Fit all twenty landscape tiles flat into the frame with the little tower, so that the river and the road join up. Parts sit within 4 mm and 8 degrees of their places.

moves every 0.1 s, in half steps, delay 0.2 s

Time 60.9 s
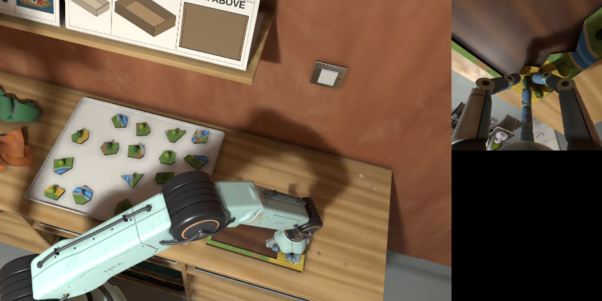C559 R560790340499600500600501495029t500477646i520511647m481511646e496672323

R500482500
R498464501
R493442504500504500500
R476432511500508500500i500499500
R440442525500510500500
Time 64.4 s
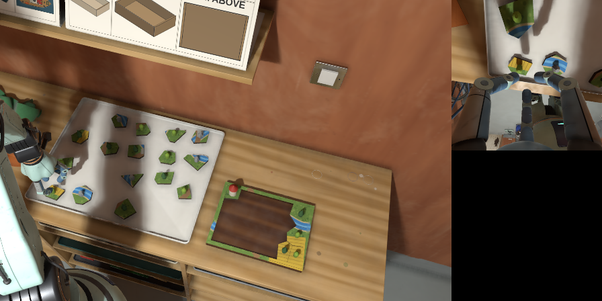C559 R383781387501600500582499443030t500477647i521511646m480512647e399641350

hold
R502500499
hold
hold
hold
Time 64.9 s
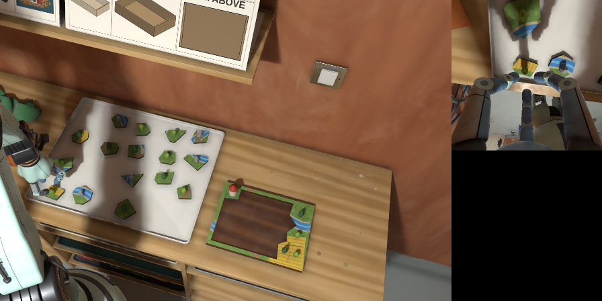C559 R382782387500600500581500442030t500477647i521511646m480512647e398642350

hold
R496516501
R493534504
R495542504
R498542501
R500536500
R500526500
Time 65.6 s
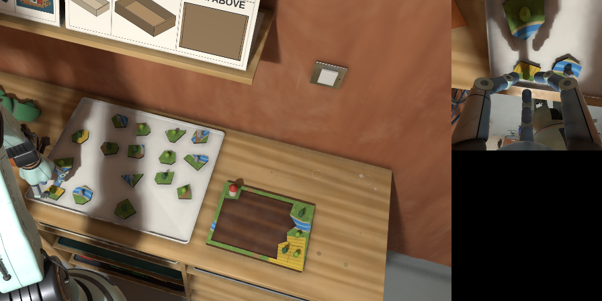C559 R381789388500600500582500442030t500477647i521511646m480512647e396647356

R500512500
hold
hold
R500500500
hold
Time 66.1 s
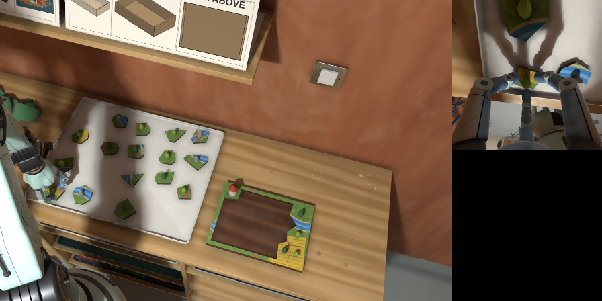C559 R381793388500600500582500442030t500477647i521511646m480512647e395650358

hold
Rt500505500i496498500m505497500
hold
Rt500505500i496498500m505497500
Rt500505500i496498500m505497500
Rt500505500i496498500m505497500
Rt500505500i496498500m505497500
Ri495498500
